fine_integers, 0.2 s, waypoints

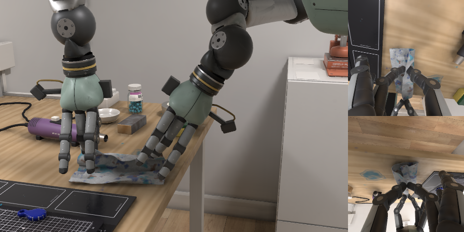R 294 293 61, 31 48 -82, -84 54 0, 0, tips 0 -7 146, 23 77 146, 0 9 148, -23 78 146. L 367 398 59, 0 -7 -100, 80 -60 4, 0, tips 0 9 147, 23 -87 141, 0 -7 149, -23 -78 145. Camera -371 639 366, 82 -48 -31, -50 -86 -1
29385,29300,6072,-12365,22651,3877,0,0,-737,14636,2303,7737,14561,0,865,14780,-2303,7778,14551,36656,39785,5904,27628,13692,-521,0,0,911,14652,2303,-8748,14105,0,-747,14867,-2303,-7798,14496

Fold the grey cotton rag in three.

28305,30024,5328,-12375,22617,3913,87,0,697,13989,2303,7632,14560,0,-1089,13837,-2303,7769,14558,35567,40452,5312,27599,13704,-537,0,0,-1662,13170,2303,-8917,14026,0,3035,12389,-2303,-7812,14430
